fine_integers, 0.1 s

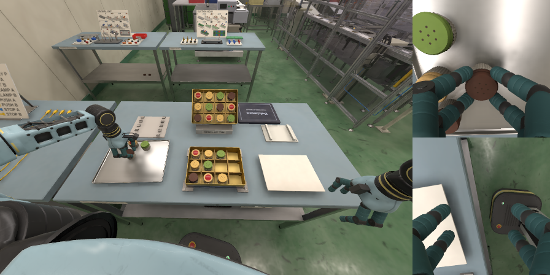R 347 -361 973, 0 0 -100, -100 -8 0, 70, tips 19 -43 131, 19 43 131, -19 43 131, -19 -43 131. L 383 466 889, 0 0 -100, -97 -24 0, 19, tips 19 18 130, 19 -17 131, -19 -17 131, -19 18 131. Base. Head 15 50. Camera 127 20 1427, 62 16 -77, 26 -97 0
34654,-36140,97283,-23132,21254,9,6969,1857,-4320,13119,1857,4268,13107,-1857,4269,13107,-1857,-4263,13108,38289,46573,88928,24706,-19372,-16,1885,1865,1778,13039,1857,-1727,13057,-1857,-1657,13071,-1857,1817,13055,0,0,0,2594,8718

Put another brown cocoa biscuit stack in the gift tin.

34648,-36123,97292,-23134,21255,24,6929,1856,-4307,13042,1857,4263,13060,-1857,4264,13060,-1857,-4259,13062,38291,46574,90165,24695,-19363,-45,375,1830,963,12761,1857,-606,12653,-1857,-311,12597,-1857,688,12674,22,3,2,2591,8718
